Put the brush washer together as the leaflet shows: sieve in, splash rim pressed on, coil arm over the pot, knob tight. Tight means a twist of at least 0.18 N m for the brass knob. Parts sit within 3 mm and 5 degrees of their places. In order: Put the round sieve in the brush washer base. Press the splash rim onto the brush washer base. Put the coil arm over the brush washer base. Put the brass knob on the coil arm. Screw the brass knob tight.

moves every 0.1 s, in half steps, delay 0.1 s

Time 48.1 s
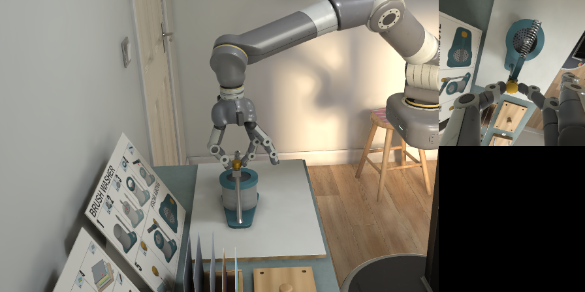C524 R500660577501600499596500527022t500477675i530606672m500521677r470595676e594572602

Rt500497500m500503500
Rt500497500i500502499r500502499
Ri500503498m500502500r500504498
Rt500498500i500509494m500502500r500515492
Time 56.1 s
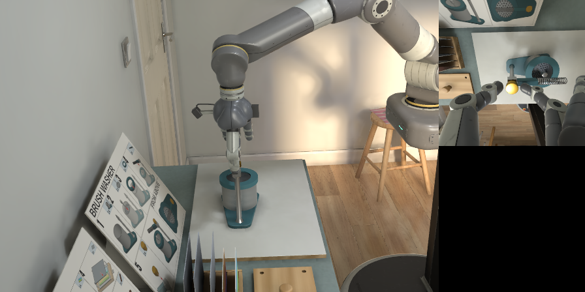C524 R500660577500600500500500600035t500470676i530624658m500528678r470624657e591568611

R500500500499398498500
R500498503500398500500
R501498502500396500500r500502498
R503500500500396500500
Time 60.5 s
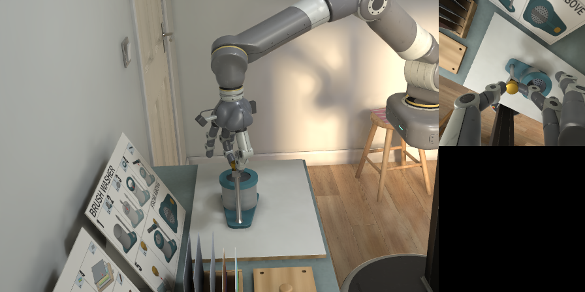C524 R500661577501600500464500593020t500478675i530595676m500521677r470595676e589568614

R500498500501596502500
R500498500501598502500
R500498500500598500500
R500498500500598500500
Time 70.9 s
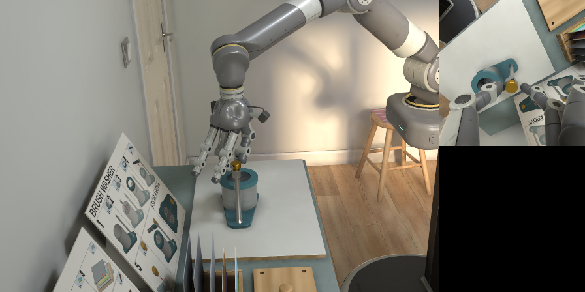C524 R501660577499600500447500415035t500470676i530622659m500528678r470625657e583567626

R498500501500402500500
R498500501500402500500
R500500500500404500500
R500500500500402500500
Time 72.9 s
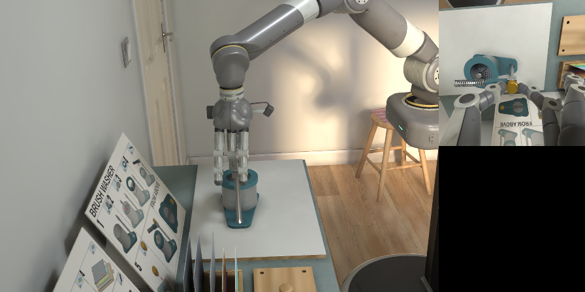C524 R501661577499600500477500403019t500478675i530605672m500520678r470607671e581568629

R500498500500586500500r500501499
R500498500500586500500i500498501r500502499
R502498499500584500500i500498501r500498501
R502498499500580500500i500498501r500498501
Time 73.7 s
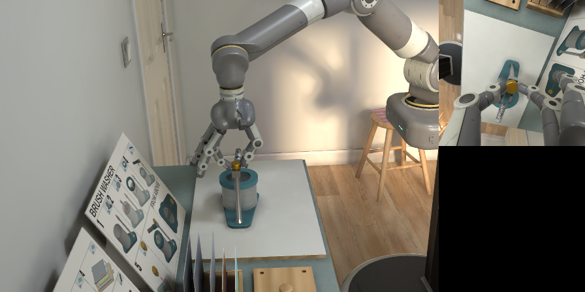C524 R501661577500600501401500486020t500477675i530597675m500520678r470604673e585567622

Ri500498501r500503498
Rr500503498
Rr500499500
R502498499500504500500
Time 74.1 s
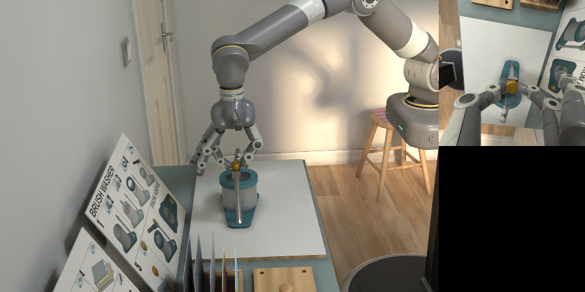C524 R501661577500600501400500493020t500477675i530595676m500520678r470605672e585567621

R502498499500514500500
R502498499500524500500r500496502
R502498499500528500500
R502498499500524500500r500495502
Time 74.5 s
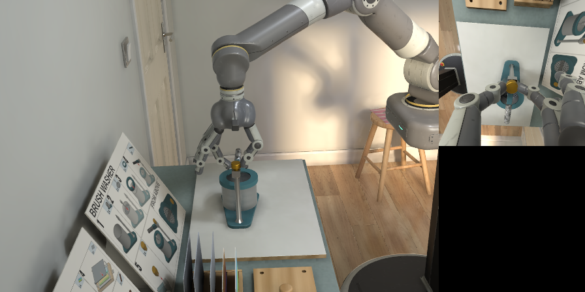C524 R501661577499600501400499504020t500478675i530595676m500520678r470601674e586567621

R502498499500514500500
Rr500497501
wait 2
Rt500518493m500472488
Rt500504499m500493498
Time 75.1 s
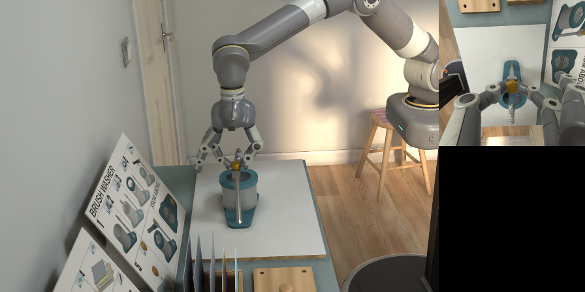C524 R501661577499600501401499512020t500478675i530595676m500520678r470596676e586567620

R502496499t500499500m500501500
Rt500498500m500502500
R500496500t500496500m500502500
R498492501t500494500i500504498m500504499r500504498
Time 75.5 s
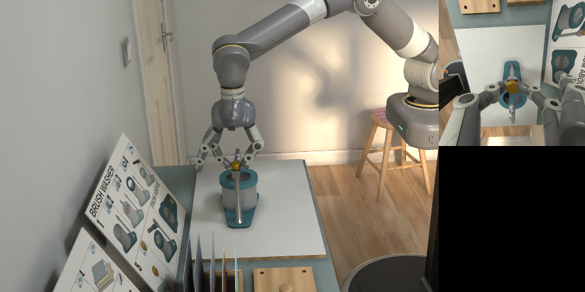C524 R501660577499600501401499513025t500475676i530595676m500524679r470596676e586566620

R503474503t500491500i500516491m500509499r500515492
R508450506i500520489r500517490
R520430512t500495500i500519488m500505500r500516490
R532422518i500514490r500514490
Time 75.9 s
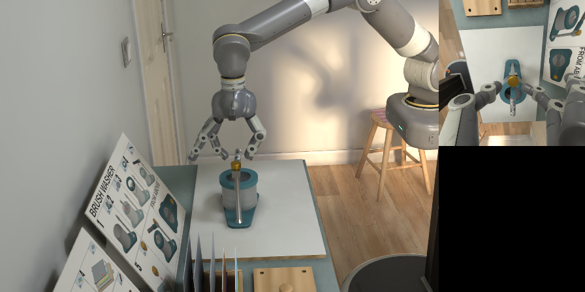C524 R502652578499600500401499513041t500467676i530612667m500532678r470610668e588564621

R542426523i500509492r500511491
R546436525t500499500i500506495r500507494
R538454521i500503497
R527472514r500502498
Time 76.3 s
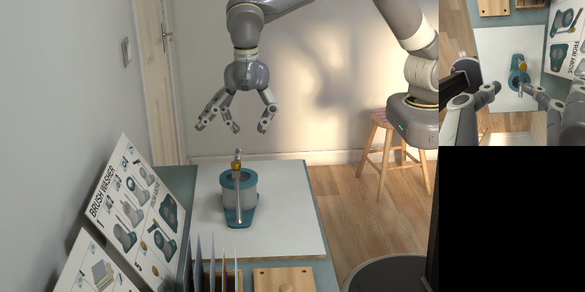C524 R511637582499600500401499513043t500466676i530622660m500532678r470623658e598555626

R513488507
Ri500503497
hold
Ri500504496
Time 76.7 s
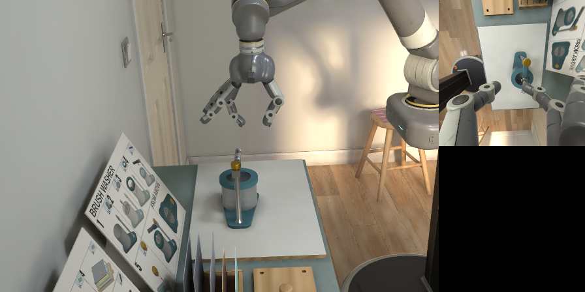C524 R514634584499600501401499513044t500465676i530622660m500532678r470624657e601552628

hold
hold
hold
hold
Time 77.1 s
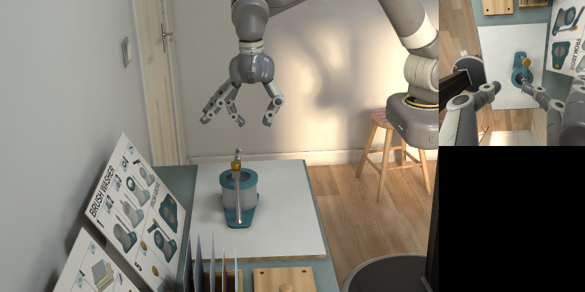C524 R514635584499600501401499513044t500465676i530622659m500532678r470624657e601552628

hold
hold
hold
hold
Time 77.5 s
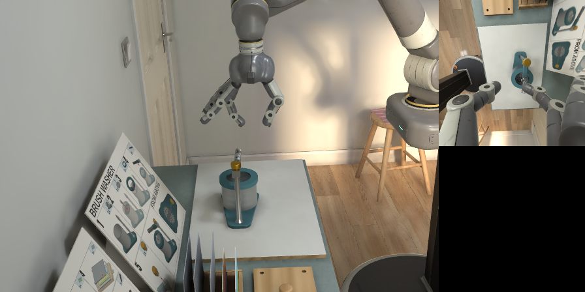C524 R514635584499600501401499513044t500465676i530622659m500532678r470624657e601552628

done
